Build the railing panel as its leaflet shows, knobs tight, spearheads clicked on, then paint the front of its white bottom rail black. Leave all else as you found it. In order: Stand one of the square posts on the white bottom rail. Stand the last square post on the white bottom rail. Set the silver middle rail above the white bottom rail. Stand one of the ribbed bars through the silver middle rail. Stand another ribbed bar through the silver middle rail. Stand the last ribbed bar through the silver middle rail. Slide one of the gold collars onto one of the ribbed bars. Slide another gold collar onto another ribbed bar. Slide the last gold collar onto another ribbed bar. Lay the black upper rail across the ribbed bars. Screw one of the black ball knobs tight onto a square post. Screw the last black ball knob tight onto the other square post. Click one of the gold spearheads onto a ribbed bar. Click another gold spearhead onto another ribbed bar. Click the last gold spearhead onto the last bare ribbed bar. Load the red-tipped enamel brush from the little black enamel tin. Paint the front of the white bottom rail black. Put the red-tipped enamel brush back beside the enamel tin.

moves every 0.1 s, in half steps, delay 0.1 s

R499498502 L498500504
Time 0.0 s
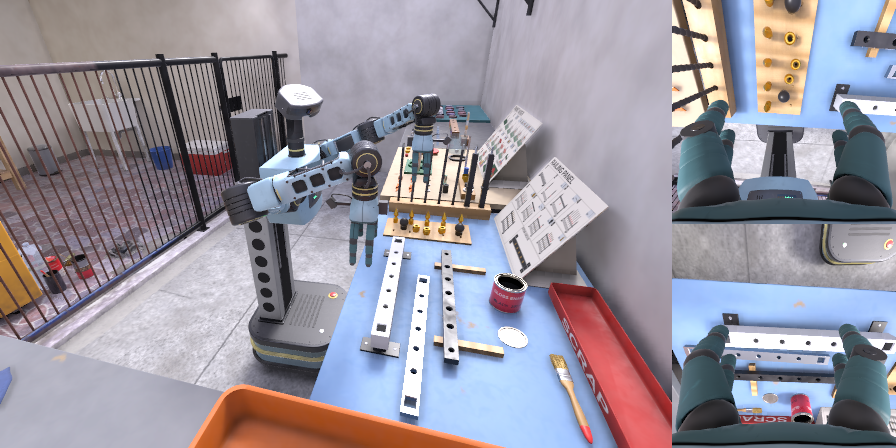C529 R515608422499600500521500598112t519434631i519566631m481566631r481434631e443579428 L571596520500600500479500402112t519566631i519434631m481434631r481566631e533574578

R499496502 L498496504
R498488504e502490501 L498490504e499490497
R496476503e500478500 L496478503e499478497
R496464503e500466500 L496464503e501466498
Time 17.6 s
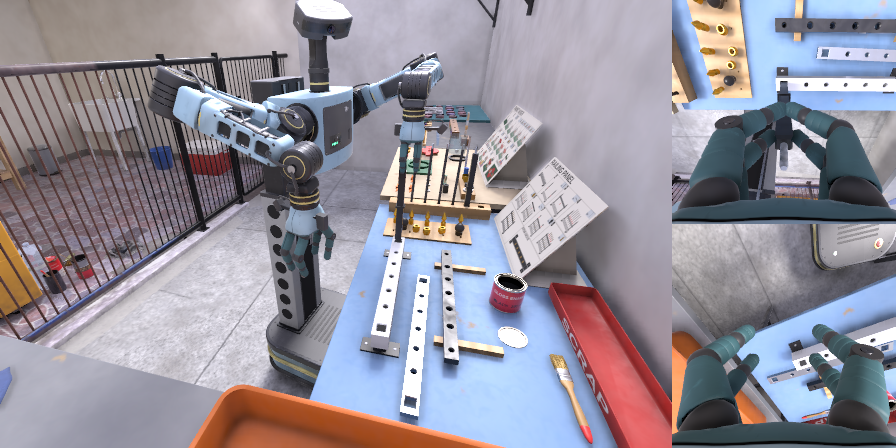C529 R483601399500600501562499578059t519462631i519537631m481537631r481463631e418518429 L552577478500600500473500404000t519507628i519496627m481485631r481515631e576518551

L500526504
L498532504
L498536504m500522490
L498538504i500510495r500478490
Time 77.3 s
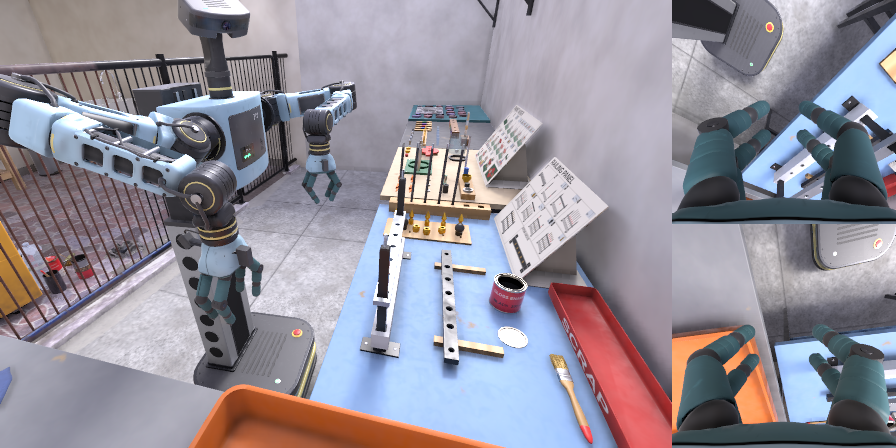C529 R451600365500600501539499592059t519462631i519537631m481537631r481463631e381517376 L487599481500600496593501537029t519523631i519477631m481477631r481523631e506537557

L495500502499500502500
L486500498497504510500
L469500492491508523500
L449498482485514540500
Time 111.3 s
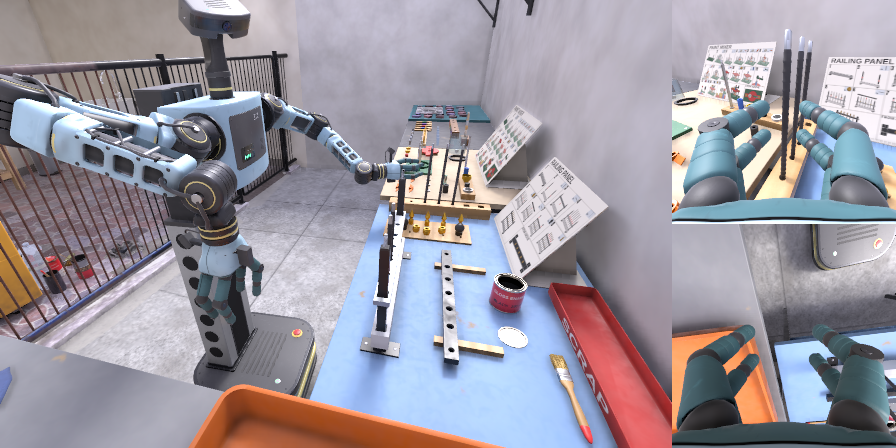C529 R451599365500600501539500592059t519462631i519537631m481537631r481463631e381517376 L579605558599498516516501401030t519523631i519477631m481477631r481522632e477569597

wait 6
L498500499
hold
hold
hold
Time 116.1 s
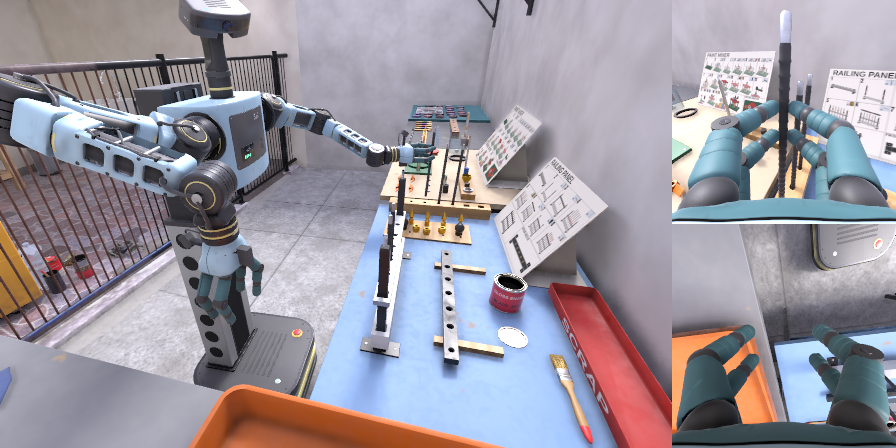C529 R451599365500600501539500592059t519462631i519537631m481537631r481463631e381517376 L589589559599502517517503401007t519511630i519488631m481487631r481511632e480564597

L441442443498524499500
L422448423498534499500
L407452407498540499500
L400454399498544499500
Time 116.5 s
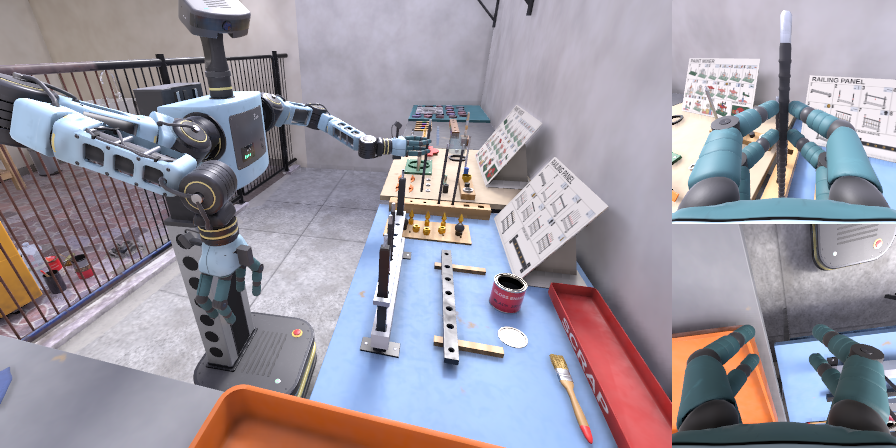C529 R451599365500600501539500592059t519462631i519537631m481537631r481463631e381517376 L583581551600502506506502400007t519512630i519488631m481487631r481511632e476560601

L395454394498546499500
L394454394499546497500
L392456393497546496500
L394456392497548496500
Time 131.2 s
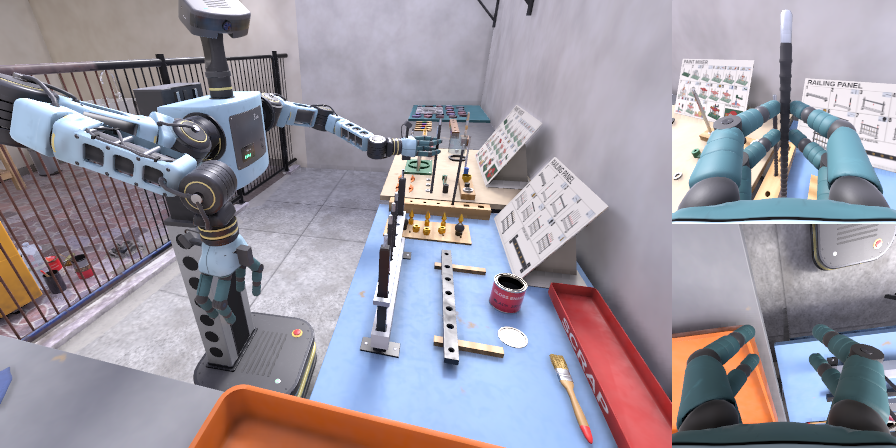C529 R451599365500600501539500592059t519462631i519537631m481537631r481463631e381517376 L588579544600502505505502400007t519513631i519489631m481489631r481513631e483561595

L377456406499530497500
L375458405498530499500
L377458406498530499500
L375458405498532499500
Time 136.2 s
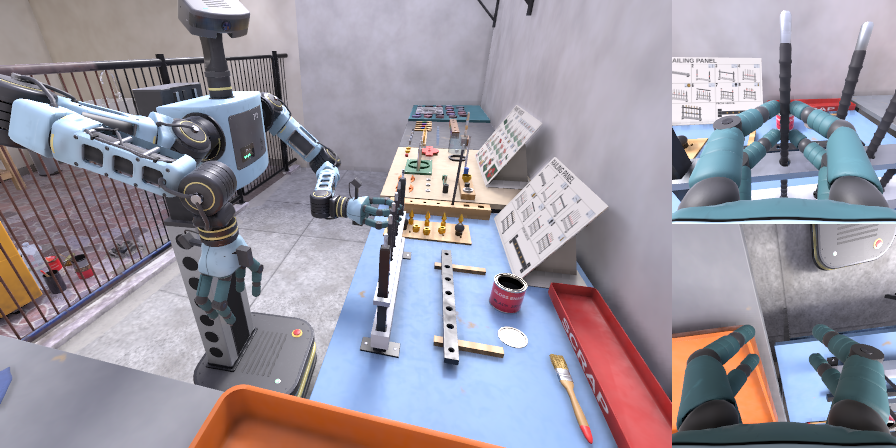C529 R451600365500600501539499592059t519462631i519537631m481537631r481463631e381517376 L538600448593501463463500407007t519512631i519489631m481489631r481513631e488593544

hold
Lt500497499i500504498m500504498r500496499
Lt500499500i500501500m500501500r500499500
L499498502t500501500i500499500m500499500r500501500
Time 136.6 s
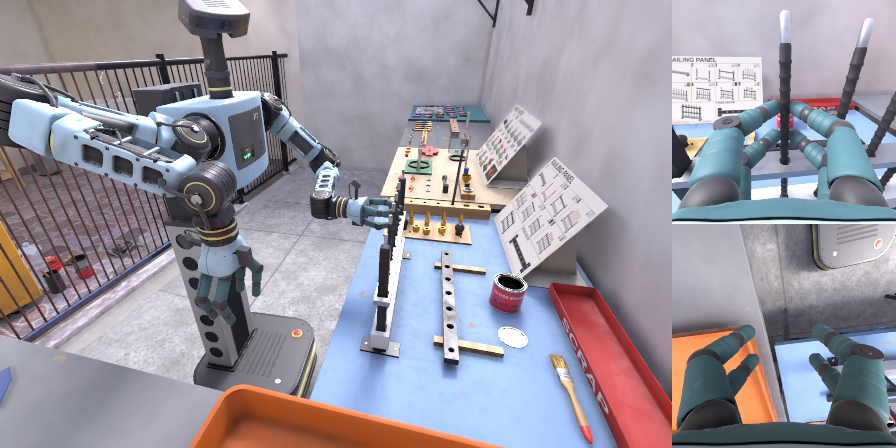C529 R451600365500600501539499592059t519462631i519537631m481537631r481463631e381517376 L538601448593501463463500407007t519512631i519489631m481489631r481513631e488593545

Lt500503500i500497500m500497500r500503500
Lt500505500i500495500m500495500r500505500
Lt500508500i500491500m500490500r500508500
Lt500506500m500492500r500505500
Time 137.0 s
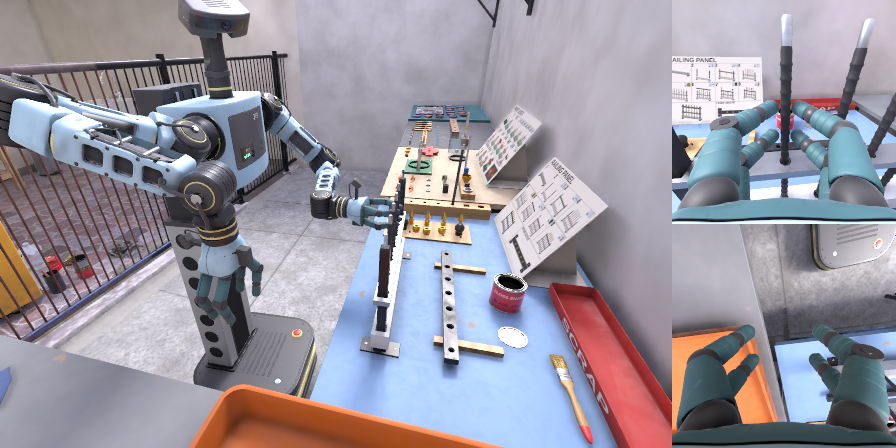C529 R451599365500600501539499592059t519462631i519537631m481537631r481463631e381517376 L538601448593501463463500407015t519517631i519485631m481486632r481517631e488593544

Lt500503500r500503500
hold
hold
L496500505
L482500509
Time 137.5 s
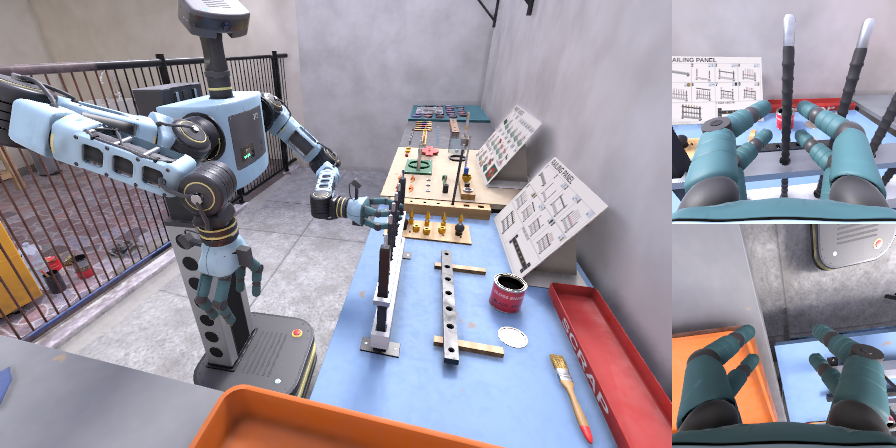C529 R451600365500600501539499592059t519462631i519537631m481537631r481463631e381517376 L538601448593501463463500407026t519521631i519479632m481479632r481521631e488593544

L464498516
L439498526
L420498537e483516527
L419500552498496499500e483514536
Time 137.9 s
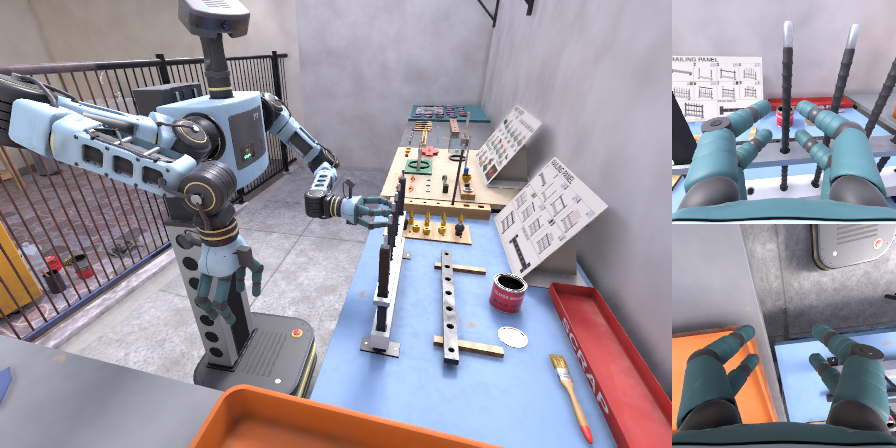C529 R451600365500600501539499592059t519462631i519537631m481537631r481463631e381517376 L532601450593501463463500407026t519521631i519479632m481479632r481521631e487594546

L435500566498494499500t500501500r500501500
L466502590499490497500
L496502611501486498500i500499500m500499500r500501500
L521504637501482498500e490478604
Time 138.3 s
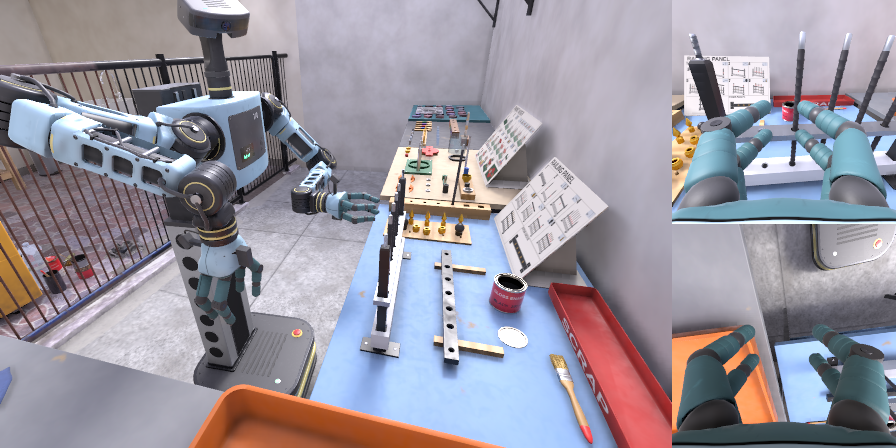C529 R451600365500600501539499592059t519462631i519537631m481537631r481463631e381517376 L523601461594501466466499406027t519522631i519479632m481479632r481521631e484596553

L536504657501480498500t500501500r500501500e488464618
L545504670499478497500e482452626
L551504675499476497500i500499500m500499500r500501500e475444626
L565504671499476497500e474438614
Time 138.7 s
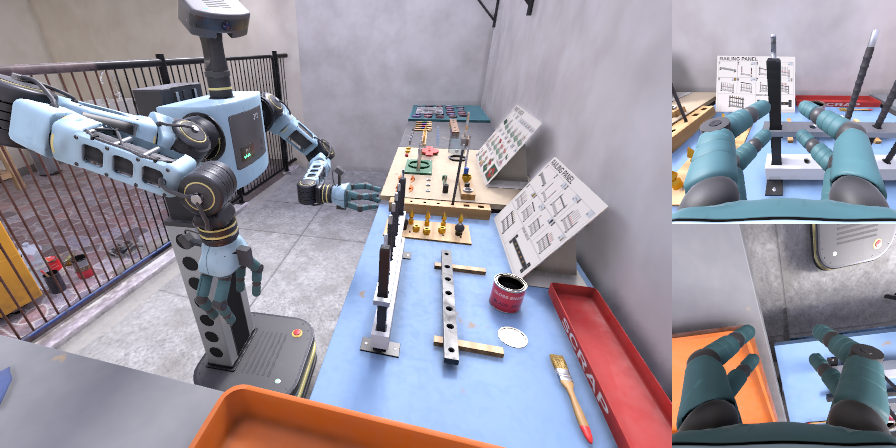C529 R451599365500600501539499592059t519462631i519537631m481537631r481463631e381517376 L529602484597500475475500403028t519523631i519478632m481478632r481522631e482591571

L580504662501476498500e475436599
L597504649501476498500e481438577
L611504635501476498500e489446555
L625504620500476500500
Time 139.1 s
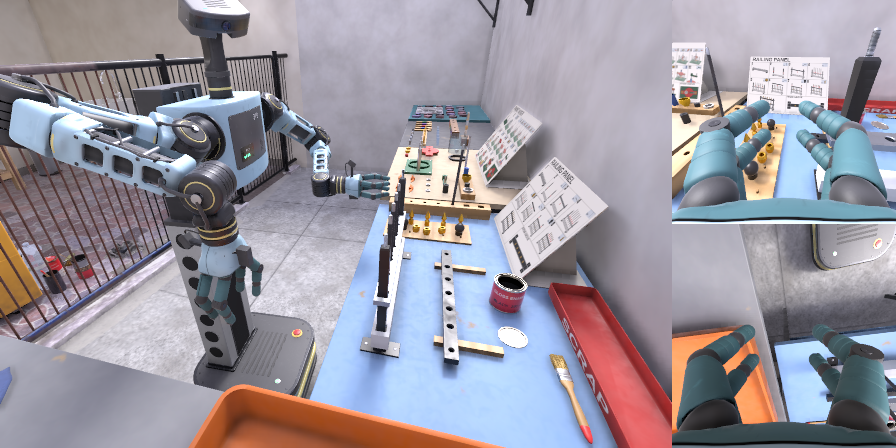C529 R451599365500600501539499592059t519462631i519537631m481537631r481463631e381517376 L541603509599500487487500401029t519523631i519477632m481477632r481523631e478582587

L634504609500476500500
L640504602500478500500
L640502600500478500500
L641502599500478500500
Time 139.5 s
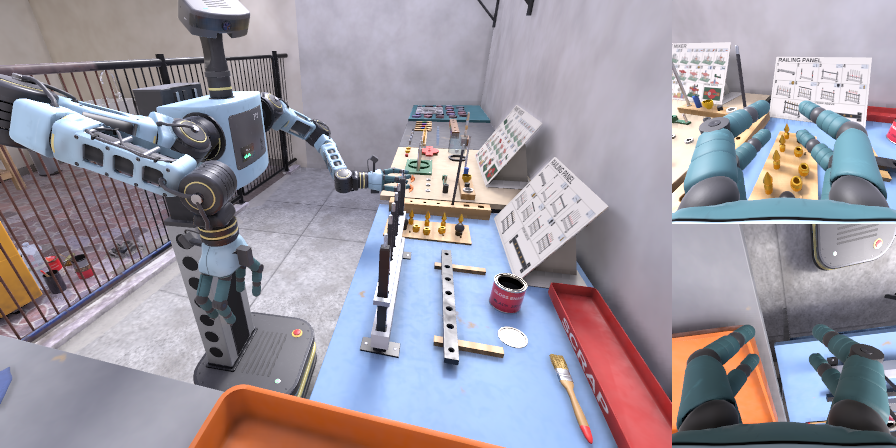C529 R451599365500600501539500592059t519462631i519537631m481537631r481463631e381517376 L562604525600499498498501400029t519523631i519477632m481477632r481523631e479576592

L641502599500478500500e531492477
L640504596500480500500e535496468
L638504592500480500500e540498459
L627502578500484500500
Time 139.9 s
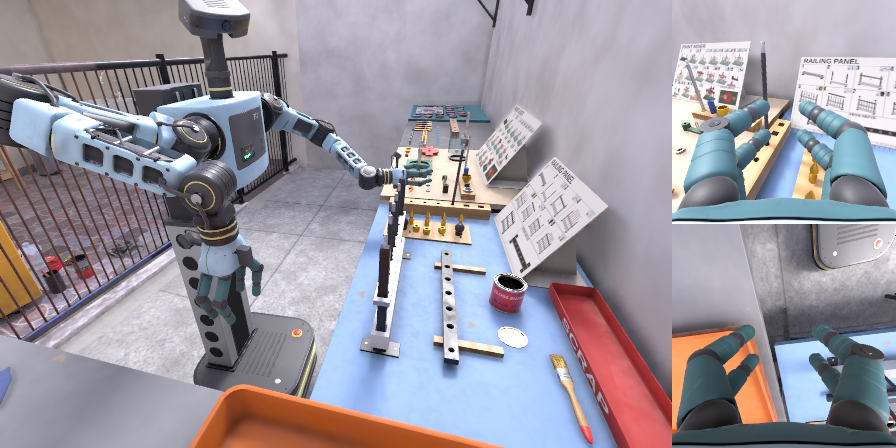C529 R451599365500600501539500592059t519462631i519537631m481537631r481463631e381517376 L585604541600498509510501400029t519523631i519477632m481477632r481523631e483575589

L612500562500486500500
L588500542
L567498527499496502500
L540498515
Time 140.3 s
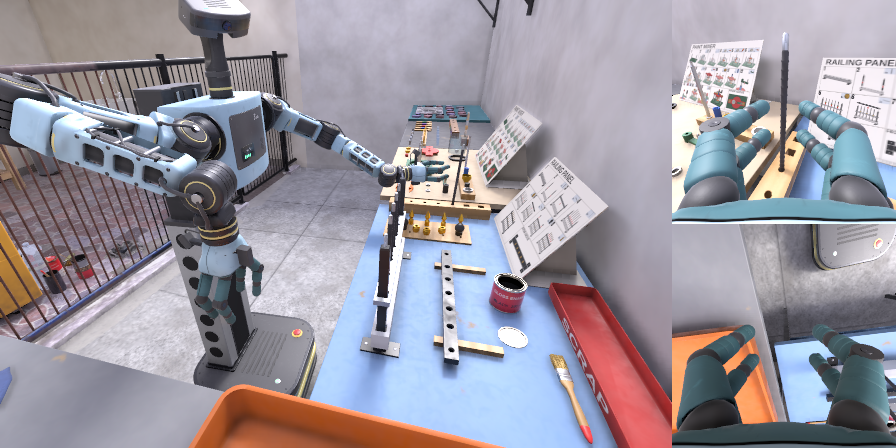C529 R451599365500600501539500592059t519462631i519537631m481537631r481463631e381517376 L602605550599498516516501401029t519523631i519477632m481477632r481523631e488575581

hold
hold
hold
hold
hold
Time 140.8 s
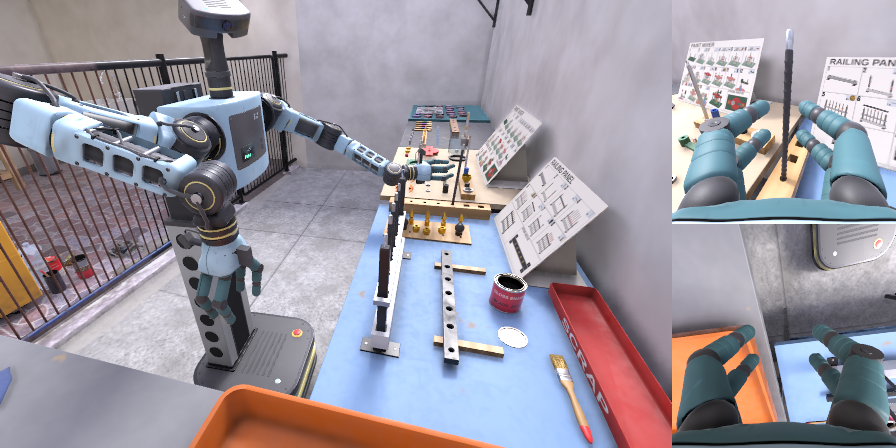C529 R451599365500600501539500592059t519462631i519537631m481537631r481463631e381517376 L606605551599499517517501401029t519523631i519477632m481477632r481523631e490576578

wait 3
L498500499
hold
L498500499
hold
hold
L511500501502500501500
L523500502503500504500
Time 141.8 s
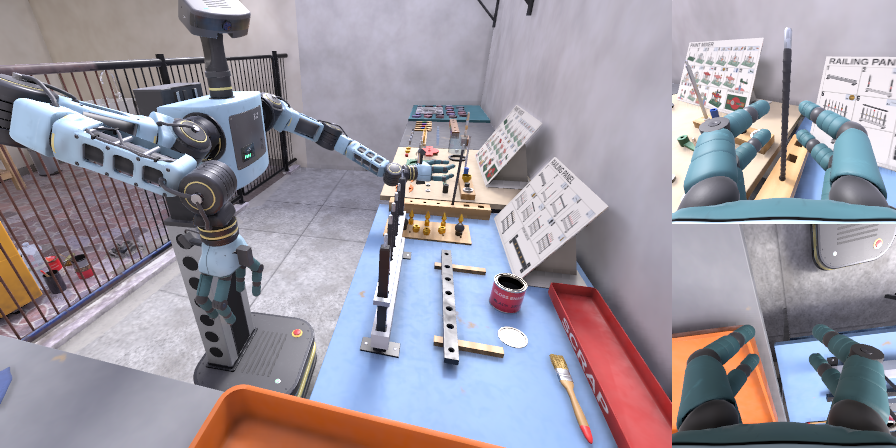C529 R451599365500600501539500592059t519462631i519537631m481537631r481463631e381517376 L606605551599499517517501401029t519523631i519477632m481477632r481523631e491576578

L539500503502500505500
L547500505502500505500
L544500506
L537500507501500503500
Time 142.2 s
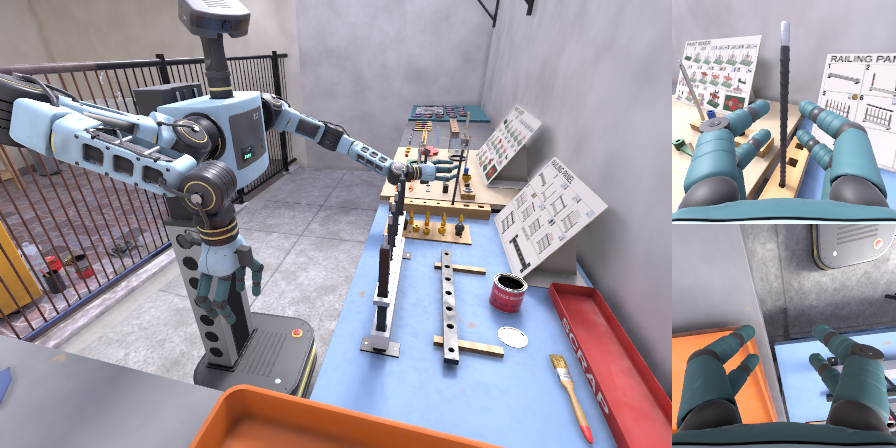C529 R451599365500600501539500592059t519462631i519537631m481537631r481463631e381517376 L611605551599501517516502401029t519523631i519477632m481477632r481523631e493576574

L524498505
hold
hold
Lt500495500i500506500m500506500r500495500
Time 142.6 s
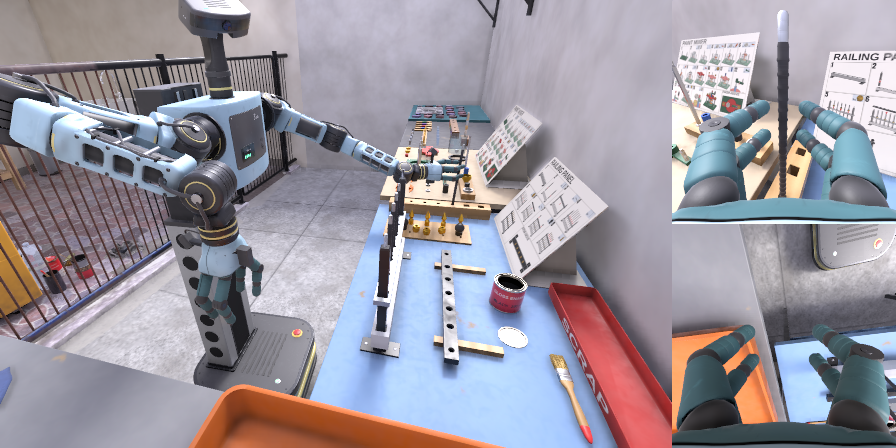C529 R451599365500600501539500592059t519462631i519537631m481537631r481463631e381517376 L616605552599502516516503401029t519523631i519477632m481477632r481523631e495576569

hold
Lt500495500i500506500m500506500r500495500
Lt500495500i500506500m500506500r500495500
Lt500495500i500506500m500506500r500495500
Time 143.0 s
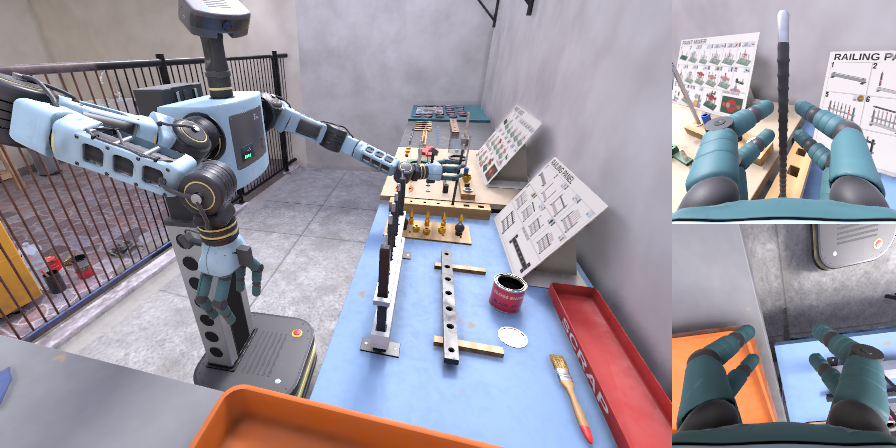C529 R451599365500600501539500592059t519462631i519537631m481537631r481463631e381517376 L616605552599502517516503401019t519518631i519482632m481482632r481518631e495576569

Lt500495500i500506500m500506500r500495500
Lt500495500i500506500m500506500r500495500
Lt500495500i500506500m500506500r500495500
Lt500499500i500503499m500503499r500499500
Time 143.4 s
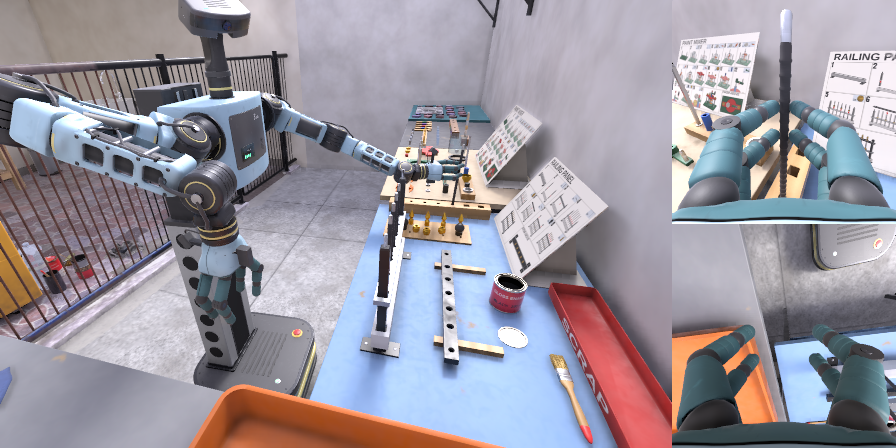C529 R451599365500600501539500592059t519462631i519537631m481537631r481463631e381517376 L616605552599502517516503401008t519513632i519488632m481488632r481513631e495576569

Lt500496498i500507497m500507497r500495498
L497496501
L497484501
L498466499
L500444500e503474521
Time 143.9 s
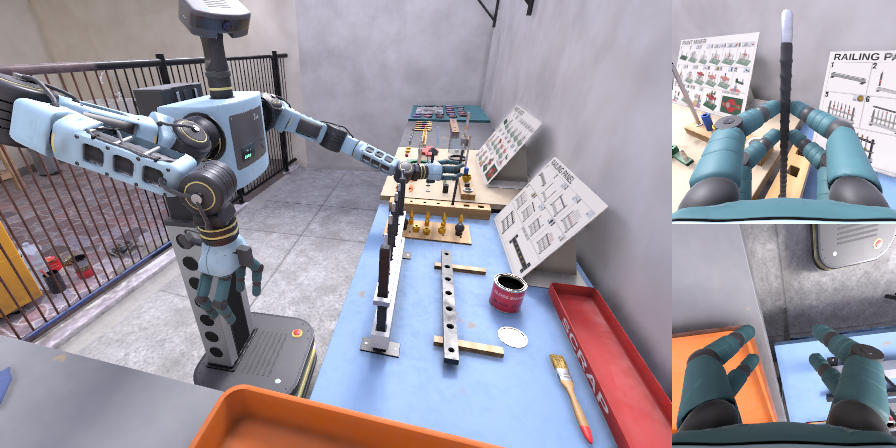C529 R451599365500600501539500592059t519462631i519537631m481537631r481463631e381517376 L616605552599502516516503401006t519512631i519490632m481489632r481512631e495575569

L500430500
L498430499
L498442499
L498462499
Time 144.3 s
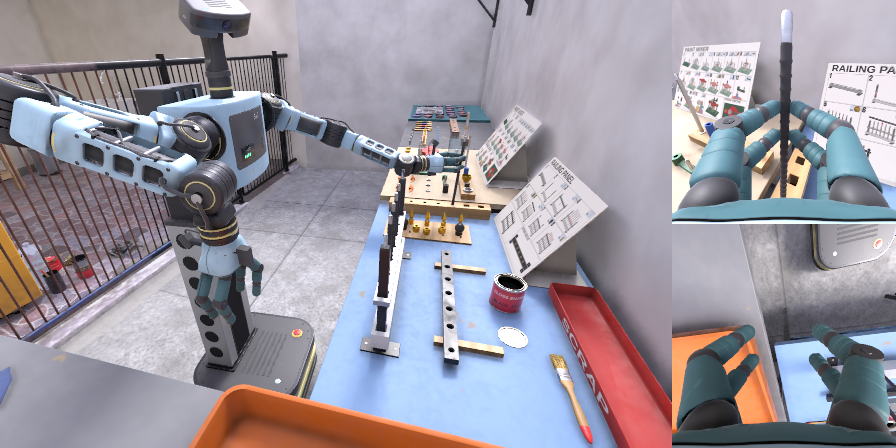C529 R451599365500600501539500592059t519462631i519537631m481537631r481463631e381516376 L616597552599502517517503401006t519512631i519490632m481489632r481512631e496571573

hold
hold
L497494501
hold
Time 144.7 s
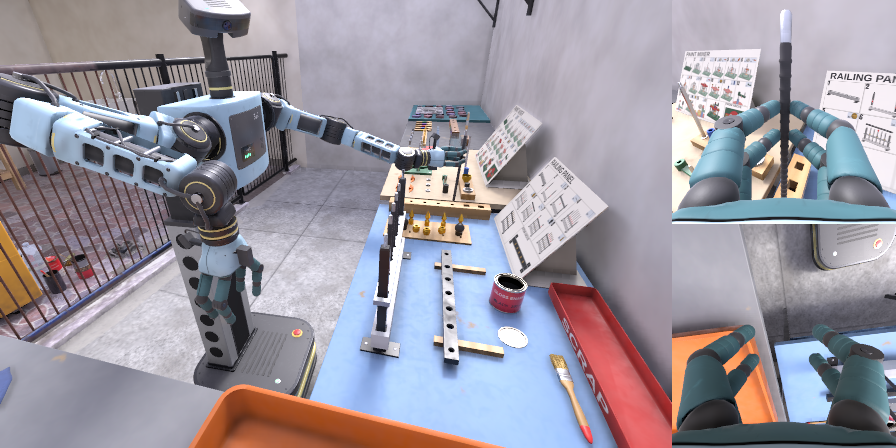C529 R451599365500600501539500592059t519462631i519537631m481537631r481463631e381516376 L616592551599502517517503401006t519512631i519490632m481490632r481513631e495570574

hold
hold
L496480500
L490462497
L473446487500504500500
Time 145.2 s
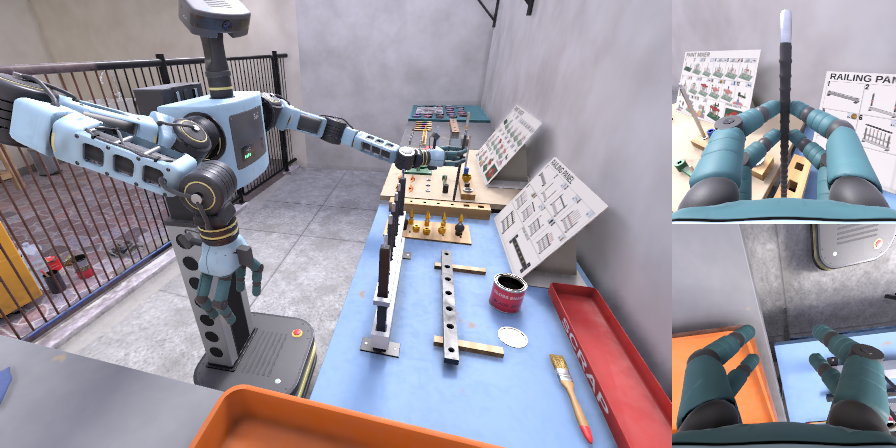C529 R451599365500600501539500592059t519462631i519537631m481537631r481463631e381516376 L616591551599502516516503401006t519512631i519490632m481489632r481513631e495570575

L450442474500508500500
L420446455498512499500
L393452440498516499500e462478566
L374458429498520499500e457478566
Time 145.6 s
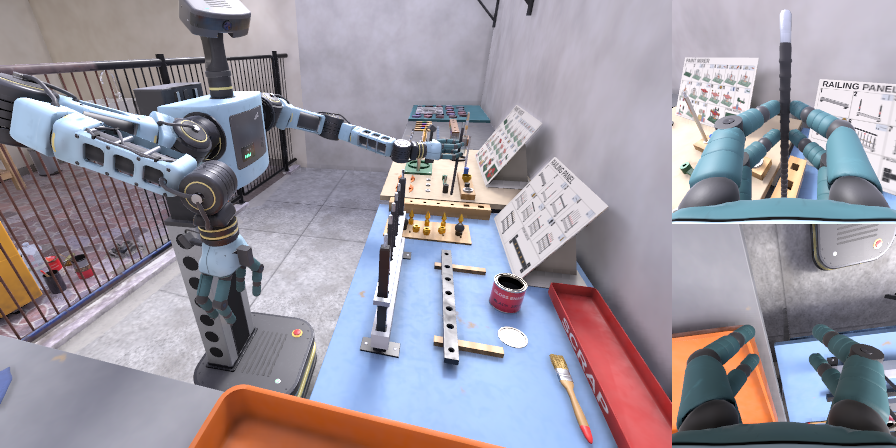C529 R451599365499600501539500592059t519462631i519537631m481537631r481463631e381516376 L612584549599502514514503401006t519512631i519490632m481490632r481513631e493567582

L366460423499522497500e458478560
L362462418499522497500e460480552
L362460418498522499500
L360460417498522499500
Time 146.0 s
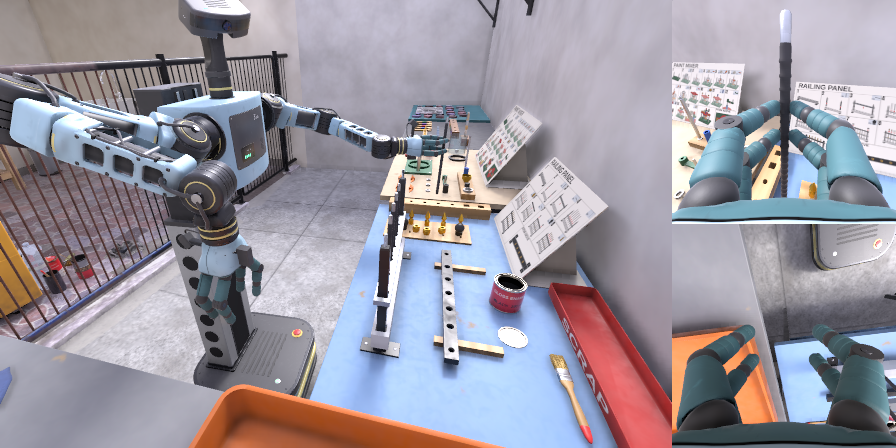C529 R451599365500600501539499592059t519462631i519537631m481537631r481463631e381517376 L591577536600501503503502400006t519512631i519490632m481490632r481513631e486564591

L359462419498522499500
L359462419498524499500
L360460417498524499500
L363462415498524499500
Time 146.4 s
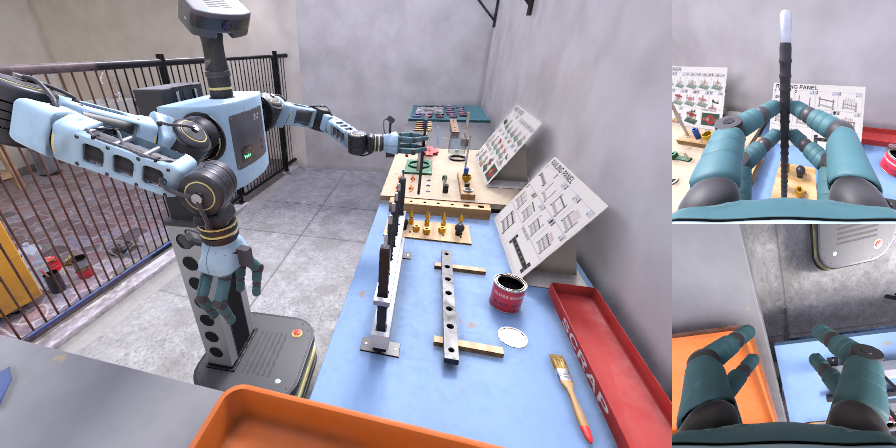C529 R451599365500600501539499592059t519462631i519537631m481537631r481463631e381517376 L569571523600501491491501400006t519512631i519490632m481490632r481513631e481561597

L367462407499522497500
L377466397499522497500e532520465
L389470385496520498500e553534436
L406476368e574550396
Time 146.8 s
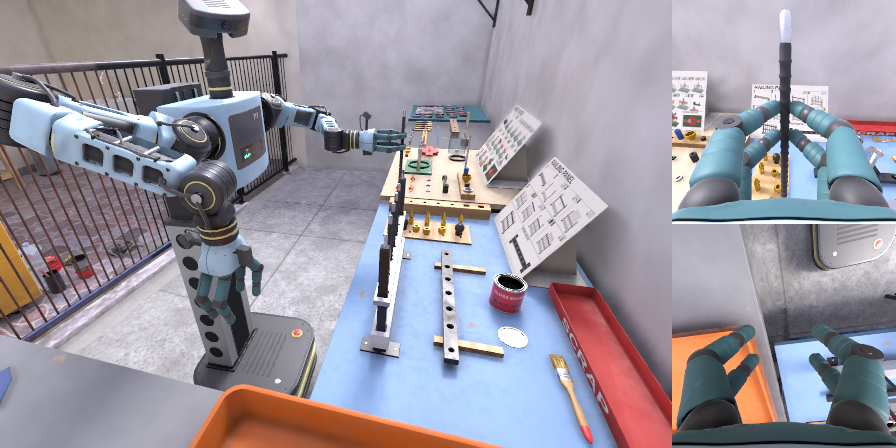C529 R451599365500600501539500592059t519462631i519537631m481537631r481463631e381517376 L549566509598501479479501402006t519512631i519490632m481490632r481513631e482563596

L422484358498508499500e583558360
L439490349e577566335
L454494347m500505498r500494498e549580324
L474496359e518584338
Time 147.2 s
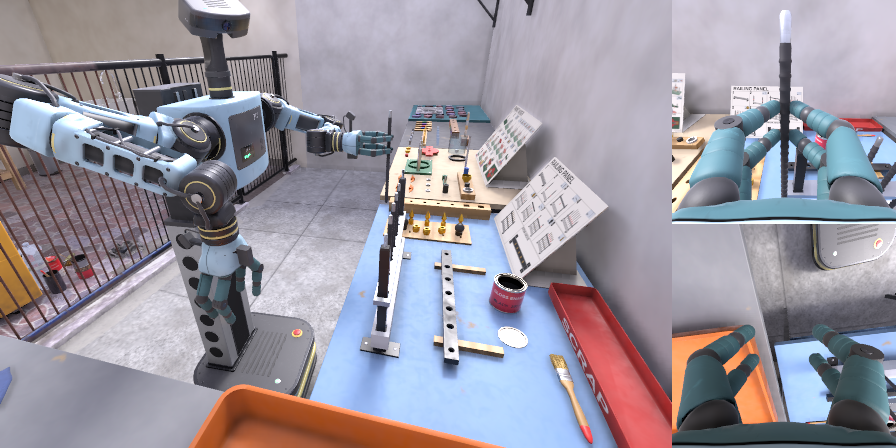C529 R451599365500600501539500592059t519462631i519537631m481537631r481463631e381517376 L536563488597500474474500403006t519512631i519490632m481490632r481513631e493571578

L495498380e495576362
L524502412e490550404
L545506439e495524442
L548514465e498508472
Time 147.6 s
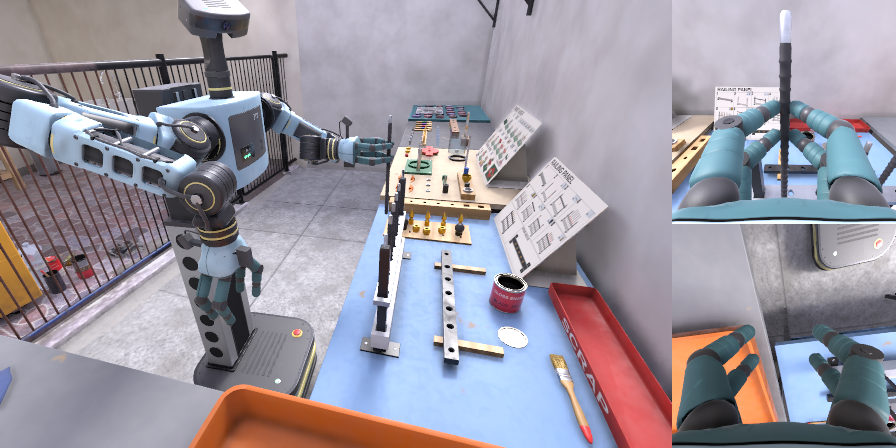C529 R451600364500600501539500592059t519462631i519537631m481537631r481463631e381517376 L534563467597500474474500403006t519512631i519490632m481490632r481513631e495583554

L540520481
L523518493
hold
hold
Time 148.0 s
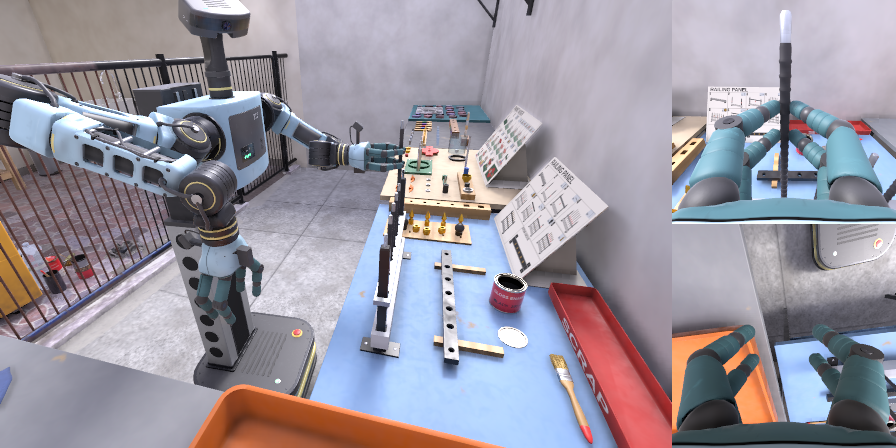C529 R451599365500600501539500592059t519462631i519537631m481537631r481463631e381517376 L541565462597500474474500403006t519512631i519490632m481489632r481512631e495584551

L500500504
hold
hold
hold
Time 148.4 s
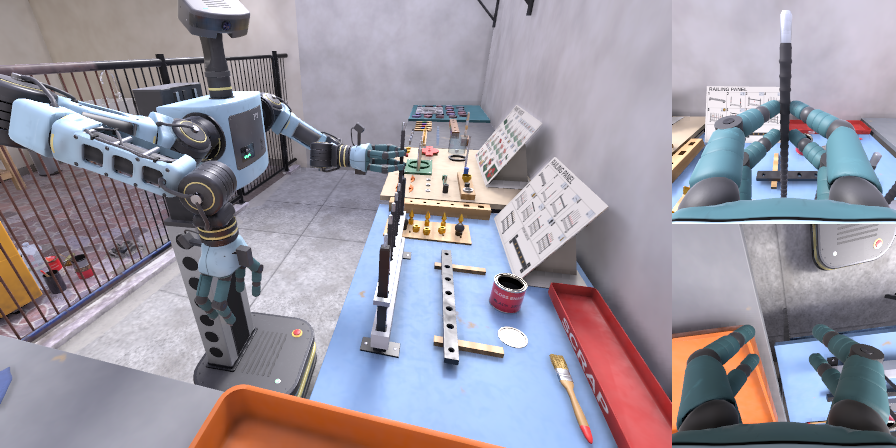C529 R451600365500600501539499592059t519462631i519537631m481537631r481463631e381517376 L542566462596500473473500404006t519512631i519490632m481489632r481512631e495584551

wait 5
L500508504
L502518505
L502534505
L500546504
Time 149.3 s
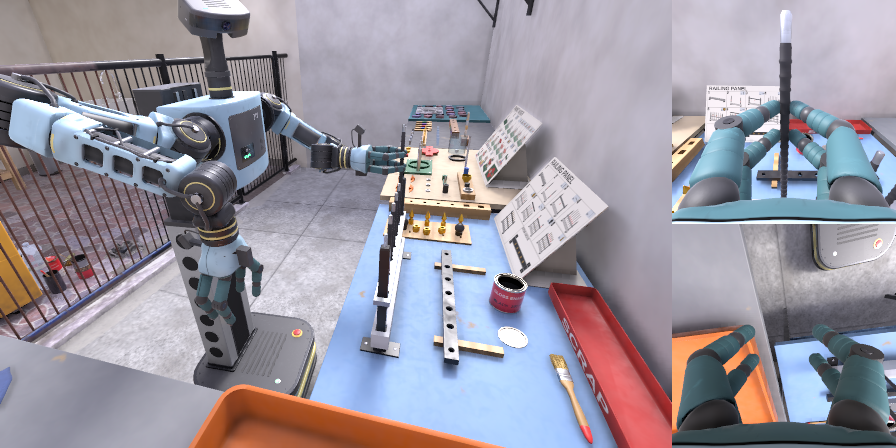C529 R451600365500600501539499592059t519462631i519537631m481537631r481463631e381517376 L542567462596500473473500404006t519512631i519490632m481489632r481512631e495584552

L499564502501500503500
L499580502e483520507
L499590502e483522507
L496594503500500500500e481522507
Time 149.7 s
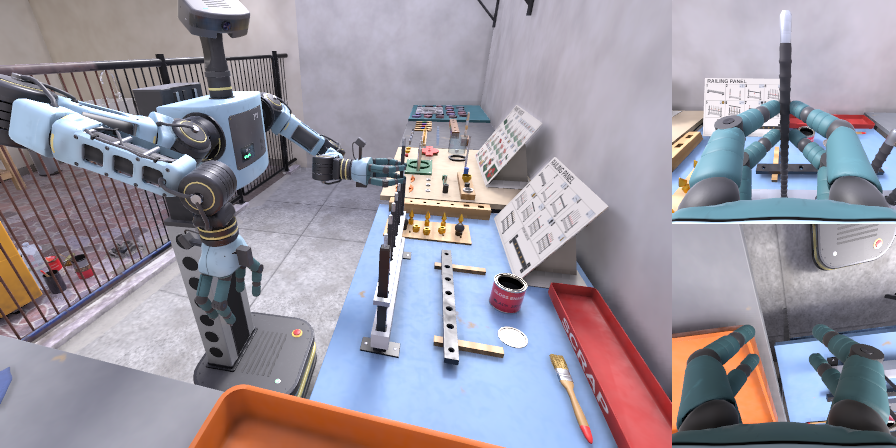C529 R451599365500600501539499592059t519462631i519537631m481537631r481463631e381517376 L542578463596501474474500404006t519512631i519490632m481490632r481512631e492587553

L496584503e482520505
L498574504
L498564504
L498560504
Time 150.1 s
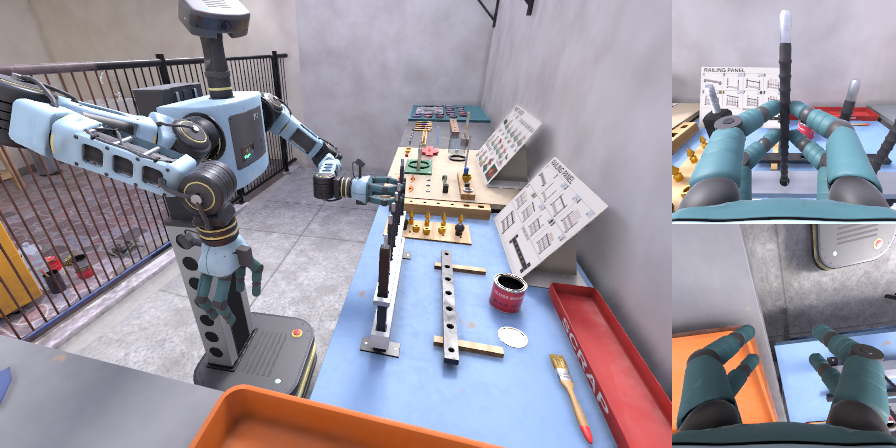C529 R451599365500600501539499592059t519462631i519537631m481537631r481463631e381517376 L542591463596500474474500404006t519512631i519490632m481490632r481512631e490590554

L496554503
L497546501
L496530503
hold
